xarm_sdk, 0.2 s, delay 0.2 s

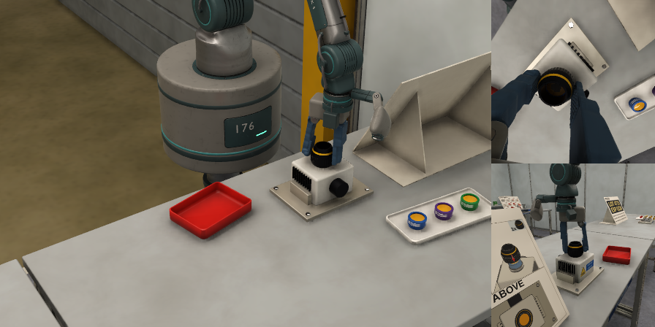R 506 25 109, 0 -1 -100, 83 55 0, 55. Base. Camera 1738 -910 1082, -73 42 -54, 50 86 -1
arm.set_servo_cartesian([506.3, 25.4, 109.3, -179.9, 0.5, 123.5])
arm.set_gripper_position(516)
base.move(0.0, 0.0, 0.0)

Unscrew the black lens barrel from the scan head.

arm.set_servo_cartesian([499.1, 33.2, 110.1, -179.9, -0.2, 140.2])
arm.set_gripper_position(429)
base.move(0.1, 0.2, 0.0)
